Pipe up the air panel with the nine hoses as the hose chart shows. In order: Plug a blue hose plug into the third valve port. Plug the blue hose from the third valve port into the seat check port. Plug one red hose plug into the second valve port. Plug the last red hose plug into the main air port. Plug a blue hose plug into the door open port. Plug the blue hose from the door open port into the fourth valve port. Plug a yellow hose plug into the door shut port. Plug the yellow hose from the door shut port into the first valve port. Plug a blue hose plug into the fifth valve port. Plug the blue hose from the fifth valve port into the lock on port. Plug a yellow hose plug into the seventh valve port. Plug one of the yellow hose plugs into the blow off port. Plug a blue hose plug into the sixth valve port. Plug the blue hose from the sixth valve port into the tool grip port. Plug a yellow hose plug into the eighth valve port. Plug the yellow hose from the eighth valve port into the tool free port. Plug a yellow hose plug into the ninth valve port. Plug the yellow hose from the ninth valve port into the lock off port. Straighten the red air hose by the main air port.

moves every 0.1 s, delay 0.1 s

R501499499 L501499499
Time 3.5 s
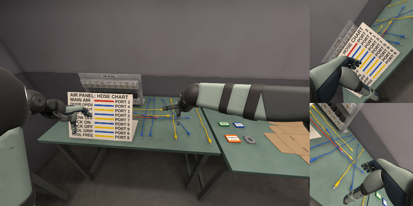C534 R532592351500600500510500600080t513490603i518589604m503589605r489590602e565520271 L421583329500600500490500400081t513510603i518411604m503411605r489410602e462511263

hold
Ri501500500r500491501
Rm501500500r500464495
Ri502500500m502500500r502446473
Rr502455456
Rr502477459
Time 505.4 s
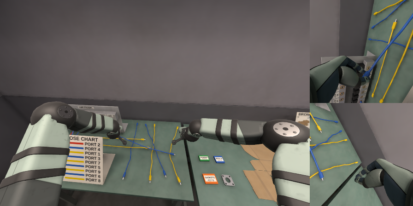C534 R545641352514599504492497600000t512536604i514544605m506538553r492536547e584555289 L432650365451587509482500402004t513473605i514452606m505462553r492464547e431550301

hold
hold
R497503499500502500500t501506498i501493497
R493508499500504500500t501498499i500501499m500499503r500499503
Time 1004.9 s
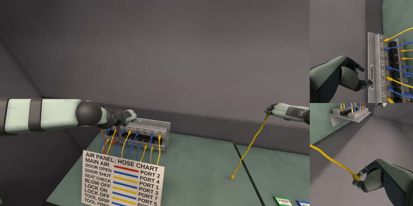C534 R631575339533557576412490546004t513526604i514548605m506538553r492536547e632567231 L469596342471588538430508429017t512481605i513440605m505464562r492466555e416525270

B494549467
B494540473
B496528481
B498515490
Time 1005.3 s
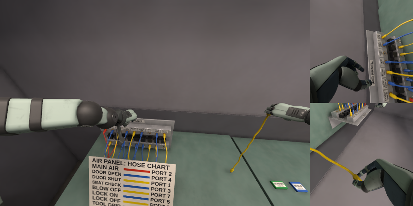C534 R631574339533556576412490546004t513526604i514548605m506538553r492536547e630567229 L469596342472588538430508429017t512481605i513440605m505464562r492466555e415525271

hold
hold
hold
hold
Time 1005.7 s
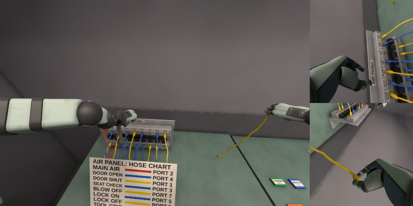C534 R631575339533557575412490546003t513526604i514548605m506538553r492536547e628567229 L469596342471588538430507429017t512481605i513440605m505464562r492466555e413524271

hold
hold
hold
hold
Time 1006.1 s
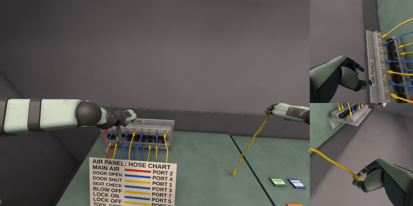C534 R630575339533556576412490546003t513526604i514548605m506538553r492536547e629567229 L468596342471588538430508429017t512481605i513440605m505464562r492466555e413525271

hold
hold
hold
hold
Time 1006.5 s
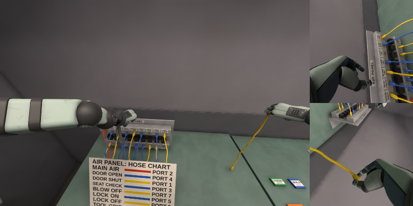C534 R630575339533557576412490546003t513526604i514548605m506538553r492536547e628567229 L468596342471588538430507429017t512481605i513440605m505464562r492466555e412524271

hold
hold
hold
hold
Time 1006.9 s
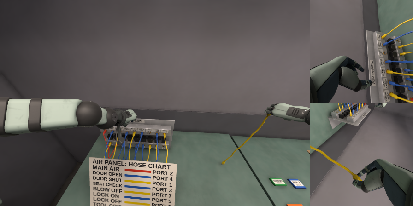C534 R631575339533557576412490546003t513526604i514548605m506538553r492536547e629567229 L468596342471588538430507429017t512481605i513440605m505464562r492466555e413525271

hold
hold
hold
hold
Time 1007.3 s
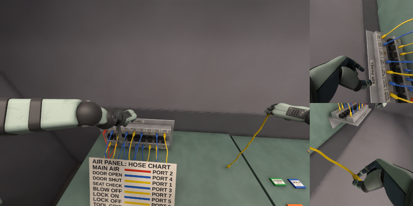C534 R630575339533557576412490546003t513526604i514548605m506538553r492536547e629567229 L468596342471588538430507429017t512481605i513440605m505464562r492466555e413525271

hold
R498499499 Le501495505
R495499499
R491500499500499500500
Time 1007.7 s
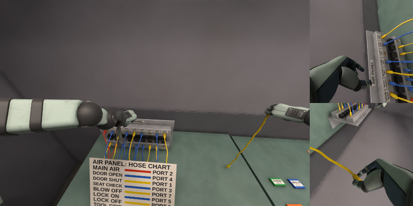C534 R630577339533557576412490546003t513526604i514548605m506538553r492536547e629568228 L468598342471588538430508429017t512481605i513440605m505464562r492466555e413525272

R485502499499498501500
R481500500499497501500e500502504
R476501501499497501500
R474504501499497501500
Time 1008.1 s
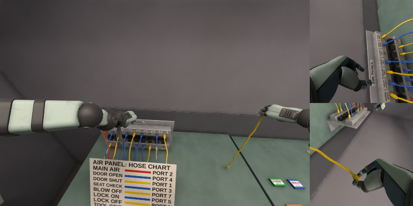C534 R623577339529558576410490543003t513526604i514548605m506538553r492536547e629568229 L468597342471588538430507429017t512481605i513440605m505464562r492466555e413525272

R472504501500496501500
R472505500499496501500
R473505500499496501500
R473505501499496501500
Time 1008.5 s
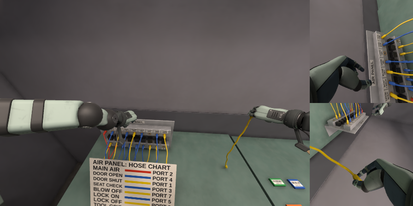C534 R612580340525559577408489538003t513526604i514548605m506538553r492536547e629568230 L468597342471588538430507429017t512481605i513440605m505464562r492466555e413525272

R474507501499496501500
R474507501499496501500
R474507500498496501500
R473508500498496501500
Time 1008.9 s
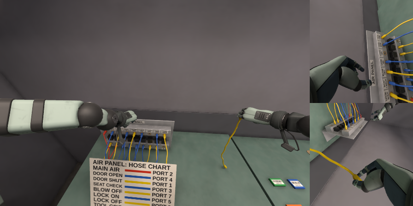C534 R601583341519561576406488533003t513526604i514548605m506538553r492536547e628567231 L468597342471588538430507429017t512481605i513440605m505464562r492466555e413525272

R474509500498497502500t500510497
R475510501498497502500
R476511501497496501500
R476512501497496501500
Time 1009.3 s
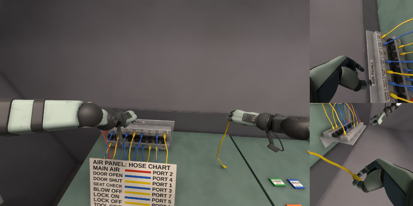C534 R592587341515564575405487530003t513527604i514548605m506538553r492536547e628565233 L468597342471588538430507429017t512481605i513440605m505464562r492466555e413525272

R476514500497497501500
R476514500497497501500
R477515500497497501500
R477516501497497501500
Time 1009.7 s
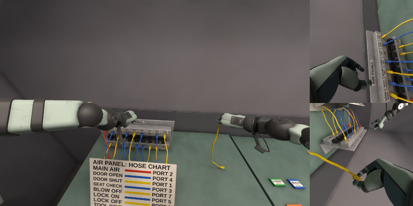C534 R582593342511568573404487526003t512527604i514548605m506538553r492536547e627563237 L468597342471588538430507429017t512481605i513440605m505464562r492466555e413525272

R478517500497496502500
R478516500498496502500
R479516500498497501500
R479516500497497501500
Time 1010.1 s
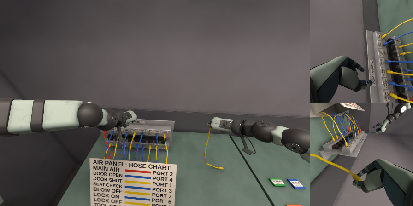C534 R573601342505571570403486521003t512527604i514548606m506538553r492536547e626561242 L468597342471588538430507429017t512481605i513440605m505464562r492466555e413525271

R479516500496497501500
R479517501495497501500
R479517501495497501500
R479518501495497501500
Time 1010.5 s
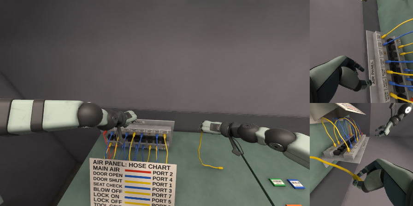C534 R564609343502575566403486518003t512527604i514548606m506538553r492536547e623559249 L468597342471588538430507429017t512481605i513440605m505464562r492466555e413525271

R479518500495497501500
R479518500495497501500
R481519500495497500500
R481520501495497501500
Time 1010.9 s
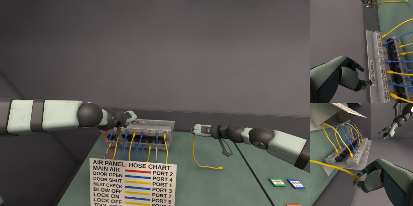C534 R554618343498581559402487515003t512527604i514548606m506538553r492536547e618558259 L469597341471588538430507429017t512481605i513440605m505464562r492466555e413525271

R482521501495497501500t502510497
R483520501495497501500
R485521500495497501500
R487521500496497501500e491510517
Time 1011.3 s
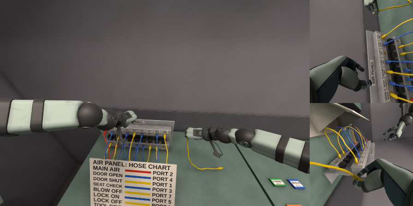C534 R548626344495584553402486512003t513527604i514548606m506538553r492536547e615559265 L469597341471588538430507429017t512481605i513440605m505464562r492466555e413525271

R489522499496497501500
R489522499496498501500
R491523499496499501500
R492525499496499500500
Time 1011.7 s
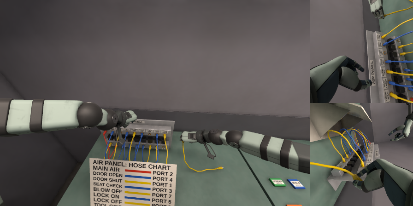C534 R543636344492588548401486509003t513527604i514548606m506538553r492536547e611562272 L469597341471588538430508429017t512481605i513440605m505464562r492466555e413525271

R493525500496499501500
R493526500496499501500
R493527499496499501500
R493526498496499501500e491518512
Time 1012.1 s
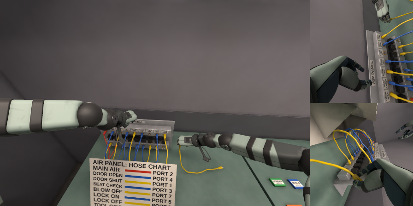C534 R540647344490590542401485509003t513527604i514548606m506538553r492536547e608567277 L469597341471588538430508429017t512481605i513440605m505464562r492466555e413525271

R492525499496499501500
R491525499496499501500
R489524500496498500500
R487523500497498500500
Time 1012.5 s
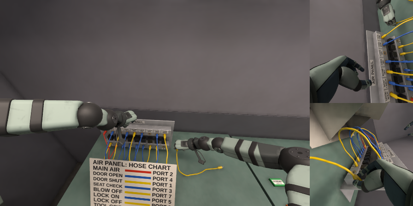C534 R536660344488593535401485507003t513527604i514548606m506538553r492536547e602576283 L469597341471588538430508429017t512481605i513440605m505464562r492466555e413525271

R485523501497498500500
R484523501497499500500
R482520501497498501500
R481517501497498501500
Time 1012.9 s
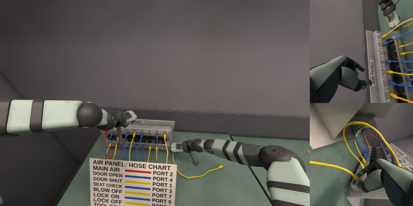C534 R530668344487594531401485506003t513527604i514548606m506538553r492536547e597581287 L469597341471588538430508429017t512481605i513440605m505464562r492466555e413525271

R480513503
R479510504
R480506506e483512507
R482504506
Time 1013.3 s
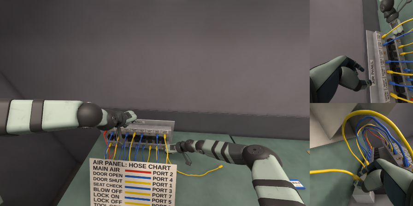C534 R521675346486595528401484505003t512527604i514548606m506538553r492536547e587588292 L469597341471588538430508429017t512481605i513440605m505464562r492466555e413525271

R487502505
R490501504
hold
Rt503510497
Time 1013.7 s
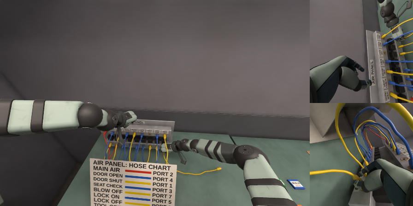C534 R516676348486595529401484505003t512527604i514548606m506538553r492536547e584589293 L469598341471588538430508429017t512481605i513440605m505464562r492466555e413525271

R501499499
hold
hold
hold
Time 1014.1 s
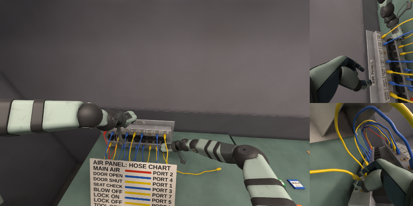C534 R516676349486595529401484505003t513527604i514548606m506538553r492536547e583590293 L469598341471588538430508429017t512481605i513440605m505464562r492466555e413525271

hold
R501500499
hold
hold
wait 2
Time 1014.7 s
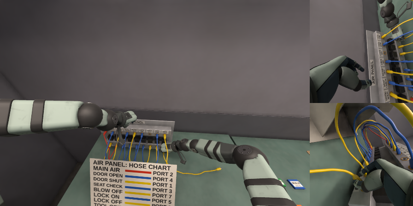C534 R516676349486595529401484505003t513527604i514548606m506538553r492536547e583590293 L469598341471588538430508429017t512481605i513440605m505464562r492466555e413525271

hold
hold
hold
hold
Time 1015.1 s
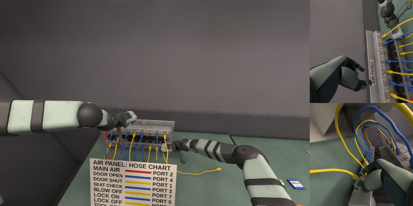C534 R516676349486595529401484505003t513527604i514548606m506538553r492536547e583590293 L469598341471588538430508429017t512481605i513440605m505464562r492466555e413525271

hold
hold
hold
hold
